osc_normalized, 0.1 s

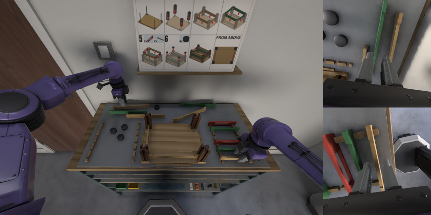R 331 -359 53, 0 0 -100, -100 2 0, 26. L 629 215 111, 0 0 -100, 100 -2 0, 20. Base. Camera 130 -1 591, 69 -1 -72, -1 -100 0

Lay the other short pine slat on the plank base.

[-0.006, -0.003, -0.026, 0.000, 0.000, 0.000, 0.45, 0.000, 0.000, 0.000, 0.000, 0.000, 0.000, 0.57, 0.000, 0.000, 0.000]
